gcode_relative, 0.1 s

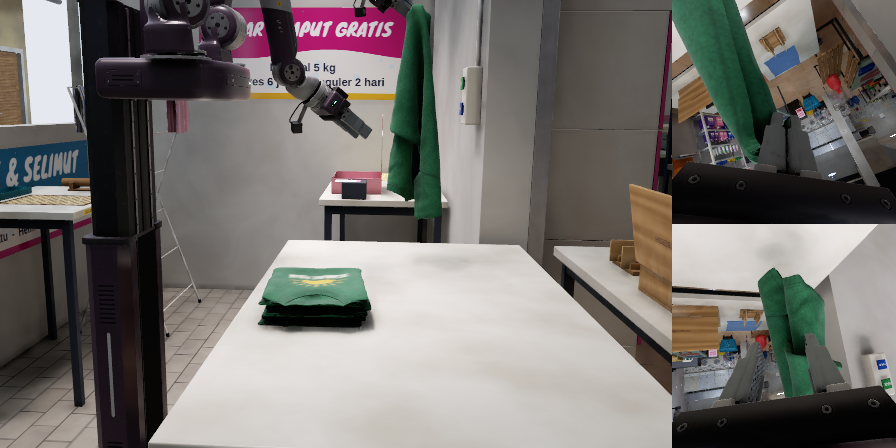R 422 52 345, 73 34 -60, -45 89 -3, 45. L 560 172 624, 79 -3 -61, 42 76 50, 7. Base. Camera 472 -1478 400, -7 98 -18, 100 7 1

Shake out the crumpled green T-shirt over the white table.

T1 G91 G1 X-0.4 Y-1.3 Z-0.2 A0.2 B-0.3 C-0.7 S45.5
T2 G91 G1 X3.7 Y-3.1 Z0.3 A-1.8 B-0.3 C0.8 S3.7
